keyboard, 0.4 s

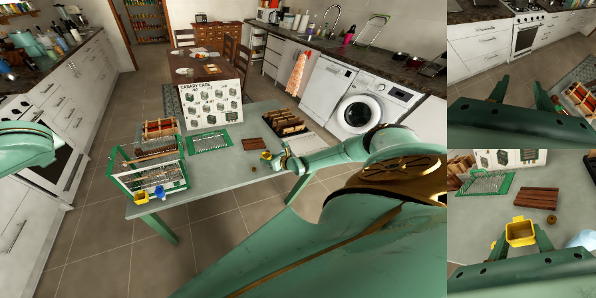R 233 633 517, -47 57 67, 82 0 58, 48. L -533 322 278, -73 57 38, 46 -1 89, 50. Base. Head -33 47. Camera 696, 0 74 68, 100 0 0

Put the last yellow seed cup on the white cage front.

R> a3 r4 s4 x10
